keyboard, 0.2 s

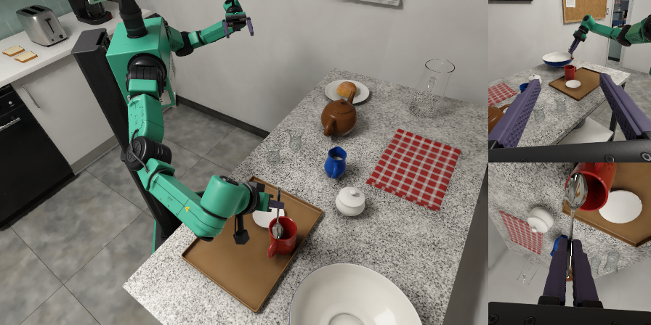R 33 635 450, 49 77 42, -85 31 43, 6. L -56 484 1137, 13 7 -99, -99 -5 -14, 80. Camera 845, -6 72 69, 100 8 0

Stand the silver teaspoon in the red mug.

R> d11 r2 w1 i6 e6 x6
